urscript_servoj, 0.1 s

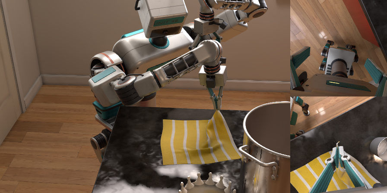R joints 134 20 -74 83 -119 127 -97, 640 -64 79, 3 20 -98, 86 49 12, 2. L joints 159 24 -76 107 -93 132 -135, 409 88 173, 0 0 -100, 0 -100 0, 144. Torso joints 108. Camera 1749 -1267 1072, -69 52 -50, 62 79 -3
servoj([2.3338, 0.3566, -1.2927, 1.4462, -2.0814, 2.2095, -1.7008]) # right
rq_move(251) # right
servoj([2.7720, 0.4208, -1.3327, 1.8599, -1.6161, 2.2960, -2.3488]) # left
rq_move(0) # left
set_torso([0.108])

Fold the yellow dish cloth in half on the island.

servoj([2.2862, 0.5300, -1.1742, 1.6468, -1.9995, 2.1776, -1.8087]) # right
rq_move(255) # right
servoj([2.7702, 0.4202, -1.3343, 1.8598, -1.6166, 2.2955, -2.3493]) # left
